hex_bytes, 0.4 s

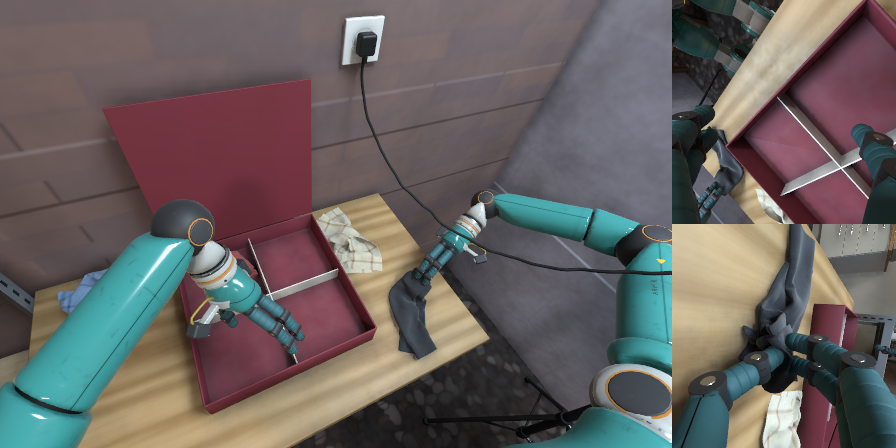R 266 659 417, -61 53 -58, -39 -85 -37, 0, tips 0 -8 143, 12 9 146, -12 9 146. L -81 540 224, 34 93 -15, -85 38 37, 120, tips 0 70 145, 12 -68 146, -12 -68 146. Base. Camera 1447, 6 75 65, 100 -8 0

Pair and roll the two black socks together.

80376E79B800800800FFF8008008008008008008008008008008008008008008000C8800800800800800800800800800800800800
